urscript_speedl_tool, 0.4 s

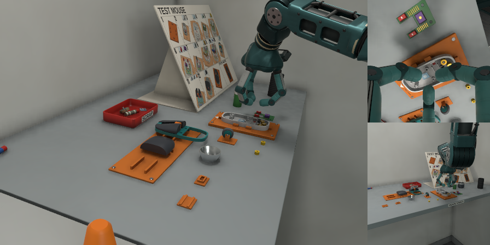R 199 252 777, -1 100 0, 13 0 -99, 23, tips 0 -20 136, 17 10 136, -17 10 136. Base. Camera 307, 3 38 93, 100 -8 0

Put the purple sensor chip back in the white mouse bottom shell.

speedl(in_tool([0.066, -0.058, 0.010, 0.00, 0.00, 0.00]), a=5)
rq_move(214)
set_thumb([0.000, 0.000, 0.000])
set_index([0.000, 0.000, 0.000])
set_middle([0.000, 0.000, 0.000])
set_base([0.000, 0.000, 0.000])
